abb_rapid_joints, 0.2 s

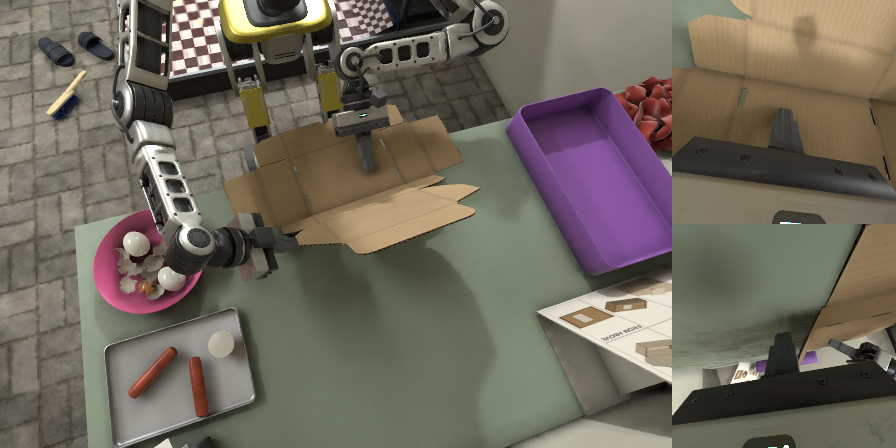R joints 61 21 -41 46 93 -88 98, 578 -119 830, -5 74 -67, -100 -7 0, 0. L joints 62 35 -93 126 9 -92 93, 442 86 818, 79 0 -62, 1 -100 1, 0. Torso joints 330. Base. Camera 793 -127 1498, -32 14 -94, 29 96 4
T_ROB_R: MoveAbsJ [61.1,21.0,-41.4,46.2,92.8,-87.8,98.4], vmax, fine, tool0;
T_ROB_R: g_MoveTo 0.0;
T_ROB_L: MoveAbsJ [62.2,34.5,-93.1,126.5,8.7,-91.5,93.3], vmax, fine, tool0;
T_ROB_L: g_MoveTo 0.0;
Set_torso [330.1];
Set_base [0.0,0.0,0.0];

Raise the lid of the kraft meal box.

T_ROB_R: MoveAbsJ [61.4,20.7,-41.4,45.6,92.8,-87.8,98.1], vmax, fine, tool0;
T_ROB_L: MoveAbsJ [61.7,34.5,-93.4,125.5,9.8,-90.7,93.2], vmax, fine, tool0;
Set_base [-0.1,0.0,0.0];
